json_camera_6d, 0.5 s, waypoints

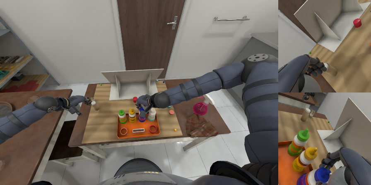R 20 105 630, 0 64 77, -68 -57 47, 27, tips 15 24 124, 25 66 126, 6 67 125, -10 43 56, -22 42 50. L -339 102 631, 0 64 77, -30 73 -61, 60, tips 15 -9 124, 21 -84 125, 4 -85 125, -12 -85 121, -28 -87 109. Base. Camera 702, 0 -64 -77
{"right": {"position": [0.020, 0.105, 0.630], "rotation": [-0.734, 0.522, -0.435, -0.680, -0.566, 0.467], "gripper": 0.027, "thumb": [0.015, 0.024, 0.124], "index": [0.025, 0.066, 0.126], "middle": [0.006, 0.067, 0.125], "ring": [-0.010, 0.043, 0.056], "little": [-0.022, 0.042, 0.050]}, "left": {"position": [-0.339, 0.102, 0.631], "rotation": [0.954, 0.232, -0.190, -0.299, 0.731, -0.613], "gripper": 0.060, "thumb": [0.015, -0.009, 0.124], "index": [0.021, -0.084, 0.125], "middle": [0.004, -0.085, 0.125], "ring": [-0.012, -0.085, 0.121], "little": [-0.028, -0.087, 0.109]}, "base": [0.000, 0.000, 0.000]}

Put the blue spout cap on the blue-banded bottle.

{"right": {"position": [0.019, 0.108, 0.633], "rotation": [-0.733, 0.523, -0.435, -0.680, -0.566, 0.466], "gripper": 0.013, "thumb": [0.016, 0.030, 0.123], "index": [0.024, 0.062, 0.125], "middle": [0.006, 0.063, 0.124], "ring": [-0.010, 0.044, 0.056], "little": [-0.022, 0.042, 0.050]}, "left": {"position": [-0.338, 0.102, 0.631], "rotation": [0.954, 0.232, -0.190, -0.299, 0.732, -0.613], "gripper": 0.061, "thumb": [0.015, -0.009, 0.125], "index": [0.021, -0.084, 0.125], "middle": [0.004, -0.085, 0.125], "ring": [-0.012, -0.085, 0.121], "little": [-0.028, -0.087, 0.109]}, "base": [0.000, 0.000, 0.000]}
